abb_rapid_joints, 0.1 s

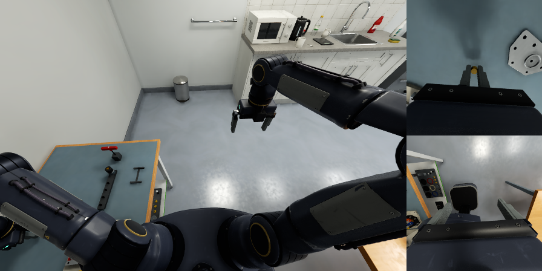R joints -4 7 13 97 -21 83 20, 394 -206 371, 0 0 -100, 0 -100 0, 110. L joints 52 50 -48 75 42 52 11, 162 705 36, 0 0 -100, 91 42 0, 15. Torso joints 587. Base. Camera 47 -4 775, 62 -5 -78, -8 -100 0
T_ROB_R: MoveAbsJ [-3.5,7.2,12.7,96.8,-21.0,82.6,20.2], vmax, fine, tool0;
T_ROB_R: g_MoveTo 110.0;
T_ROB_L: MoveAbsJ [51.9,49.6,-48.1,75.0,42.0,51.6,11.0], vmax, fine, tool0;
T_ROB_L: g_MoveTo 14.9;
Set_torso [587.4];
Set_base [0.0,0.0,0.0];

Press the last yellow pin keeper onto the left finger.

T_ROB_R: MoveAbsJ [-3.5,7.2,12.7,96.7,-20.9,82.7,20.2], vmax, fine, tool0;
T_ROB_L: MoveAbsJ [47.5,42.4,-50.4,88.0,41.7,47.1,12.7], vmax, fine, tool0;
T_ROB_L: g_MoveTo 0.0;
